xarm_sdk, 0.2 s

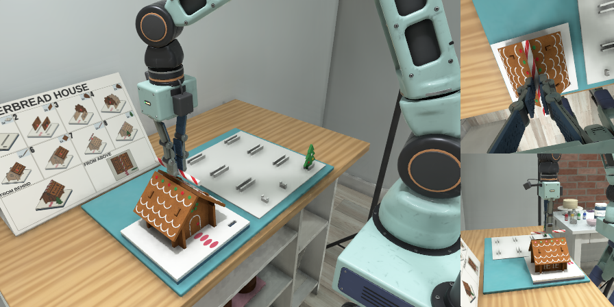R 455 201 191, 0 0 -100, 0 -100 0, 10. Base. Camera -48 572 579, 59 -63 -51, -74 -68 -2
arm.set_servo_cartesian([454.9, 201.3, 191.3, 180.0, -0.3, 0.1])
arm.set_gripper_position(59)
base.move(0.0, 0.0, 0.0)

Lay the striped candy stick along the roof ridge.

arm.set_servo_cartesian([454.9, 202.8, 180.3, 179.9, -0.2, -0.3])
arm.set_gripper_position(0)
base.move(-0.2, -0.2, 0.0)
